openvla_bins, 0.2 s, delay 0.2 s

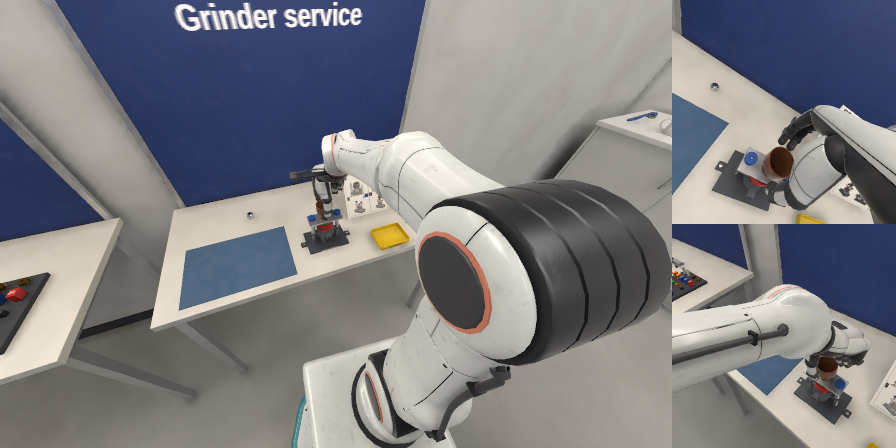R -40 -68 774, 0 70 71, -25 -69 68, 73, tips 22 20 176, 34 114 178, 9 114 178, -14 57 93, -30 55 84. Camera 692, 0 -70 -72

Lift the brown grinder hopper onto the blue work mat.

128 128 128 128 128 128 140 128 130 128 128 126 128 128 127 128 128 128 128 128 128 128
